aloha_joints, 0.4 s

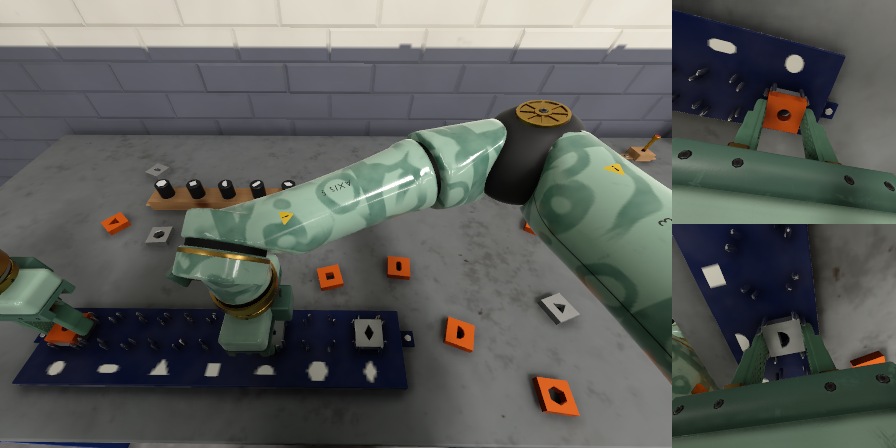R joints 102 -7 -100 104 -121 96 -8, 321 100 32, 1 0 -100, 100 0 1, 40. L joints 123 96 -119 135 117 -105 72, 323 396 44, 0 0 -100, 1 100 0, 40. Torso joints 269. Base. Head 0 49. Camera 173 0 441, 66 0 -75, 0 -100 0
[2.140, 1.683, -2.073, 2.349, 2.039, -1.832, 1.248, 0.36, 1.774, -0.115, -1.737, 1.816, -2.107, 1.679, -0.145, 0.36, 0.269, 0.000, 0.000, 0.000, 0.001, 0.851]

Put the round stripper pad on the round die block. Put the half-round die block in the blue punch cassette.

[2.139, 1.685, -2.074, 2.349, 2.032, -1.827, 1.244, 0.48, 1.774, -0.116, -1.738, 1.813, -2.107, 1.678, -0.147, 0.54, 0.269, 0.000, 0.000, 0.000, 0.004, 0.851]
